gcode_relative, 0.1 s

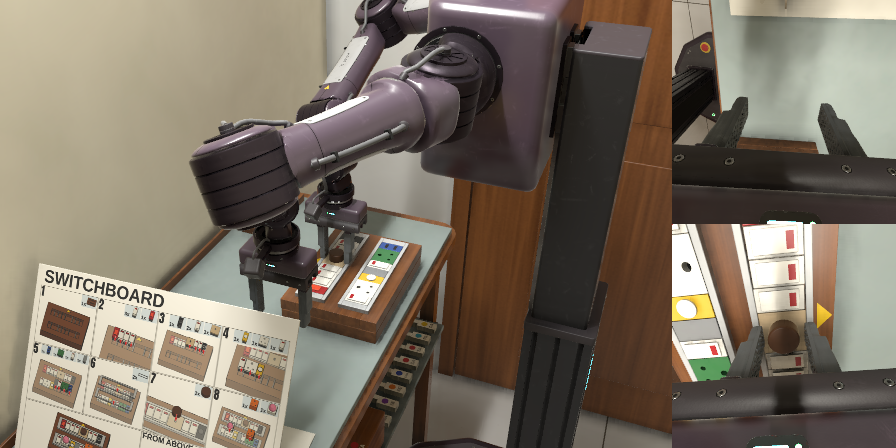R 335 -42 90, 0 0 -100, 100 1 0, 40. L 294 261 180, 0 0 -100, 100 2 0, 70. Base. Camera -170 1081 935, 35 -77 -53, -91 -40 -1

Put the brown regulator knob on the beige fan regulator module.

T1 G91 G1 X0.0 Y-0.1 Z3.8 A0.0 B0.0 C0.0 S39.6
